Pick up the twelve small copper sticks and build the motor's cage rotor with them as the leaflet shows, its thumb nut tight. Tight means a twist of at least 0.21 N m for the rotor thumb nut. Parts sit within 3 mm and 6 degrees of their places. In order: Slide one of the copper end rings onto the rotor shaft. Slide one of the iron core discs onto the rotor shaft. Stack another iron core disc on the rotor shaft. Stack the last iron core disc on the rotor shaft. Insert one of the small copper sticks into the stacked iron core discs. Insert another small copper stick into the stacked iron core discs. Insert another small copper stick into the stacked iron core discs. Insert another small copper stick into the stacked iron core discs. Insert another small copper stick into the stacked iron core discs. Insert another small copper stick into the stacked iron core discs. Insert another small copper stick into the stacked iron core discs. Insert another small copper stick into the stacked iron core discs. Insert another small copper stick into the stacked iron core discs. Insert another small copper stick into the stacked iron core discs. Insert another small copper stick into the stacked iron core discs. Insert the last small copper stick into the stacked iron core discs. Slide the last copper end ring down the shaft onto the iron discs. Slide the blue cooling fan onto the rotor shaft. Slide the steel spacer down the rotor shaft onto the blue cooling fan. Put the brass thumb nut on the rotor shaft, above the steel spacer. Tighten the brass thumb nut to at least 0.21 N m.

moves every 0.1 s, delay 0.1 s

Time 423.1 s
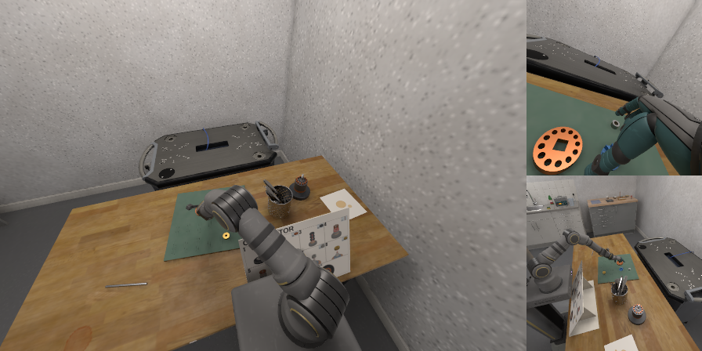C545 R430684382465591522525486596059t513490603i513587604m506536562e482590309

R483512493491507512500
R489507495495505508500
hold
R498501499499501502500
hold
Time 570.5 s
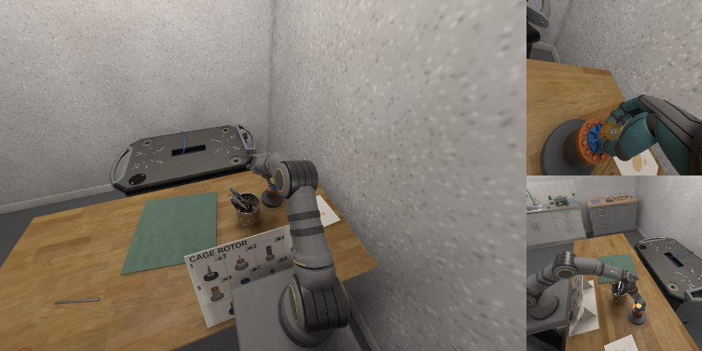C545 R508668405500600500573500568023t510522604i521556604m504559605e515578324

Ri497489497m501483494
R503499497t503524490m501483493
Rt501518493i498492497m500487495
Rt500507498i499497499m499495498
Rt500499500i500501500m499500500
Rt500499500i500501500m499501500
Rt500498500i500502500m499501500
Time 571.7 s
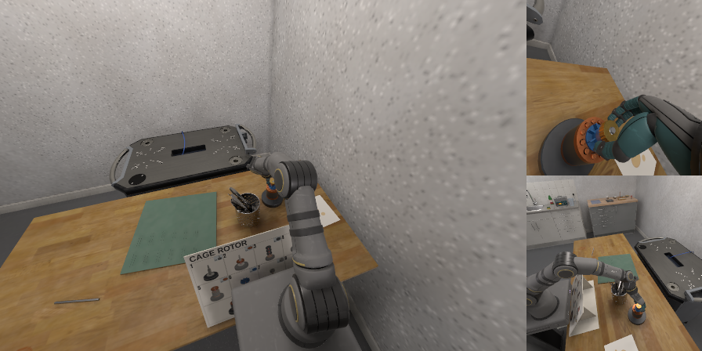C545 R508668404501600500575500567044t515511604i520568605m504569605e515578324

Ri500501500m501500500
hold
R501499500
R501493500
R501484500
R501473497
R501463492
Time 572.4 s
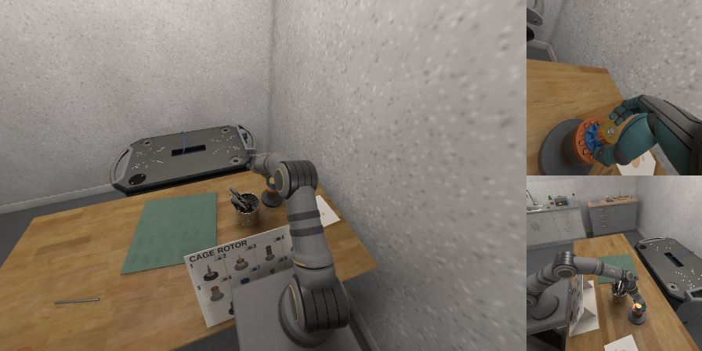C545 R508666404500600500575500567047t514509604i520569605m505569605e515576323

R502455484
R503449478
R504449474
R504451474e511469468
R504459478
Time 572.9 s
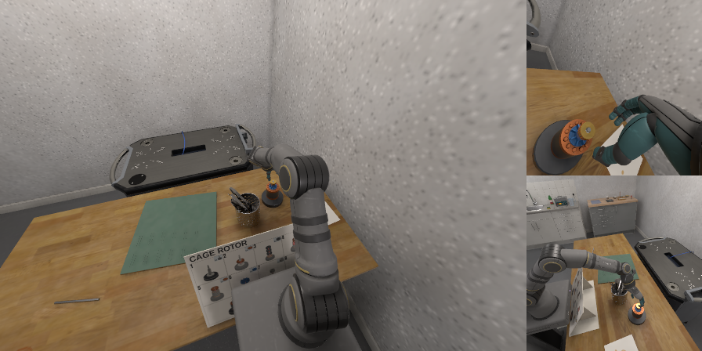C545 R509649398500600500575499567047t514509604i520569605m505569605e518564313

R503468482
R502479489
hold
hold
hold
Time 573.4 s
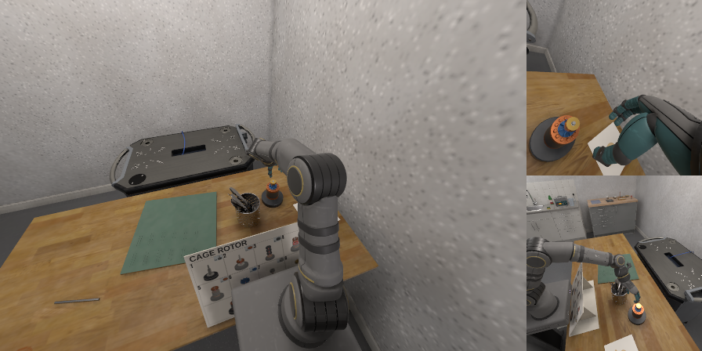C545 R510638393501600500575500567047t514509604i520569605m505569605e520560307

hold
hold
hold
hold
hold
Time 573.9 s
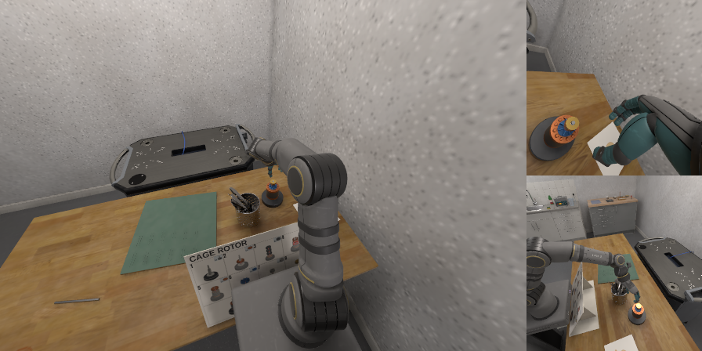C545 R510638392501600500575500567047t514509604i520569605m505569605e520560307

hold
hold
hold
hold
hold
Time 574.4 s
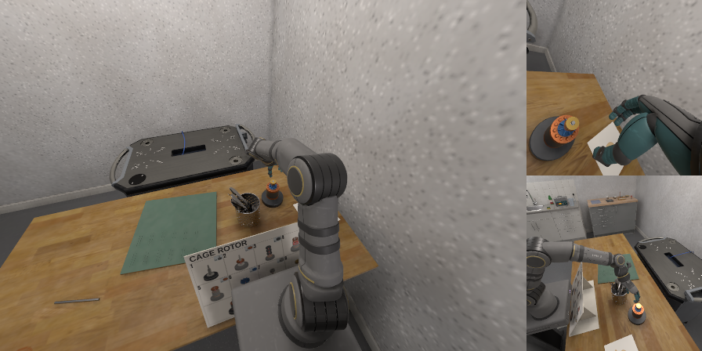C545 R510638392501600500575500567047t514509604i520569605m505569605e520560307

done
